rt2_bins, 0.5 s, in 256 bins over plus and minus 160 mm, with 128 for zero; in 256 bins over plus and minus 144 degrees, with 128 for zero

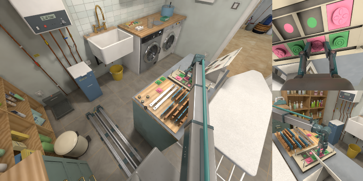R 905 401 884, 0 0 -100, 21 98 0, 40. Base. Camera 6 225 1613, 42 45 -79, 73 -68 0

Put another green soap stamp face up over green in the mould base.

0 126 130 141 128 128 128 121 128 128 128
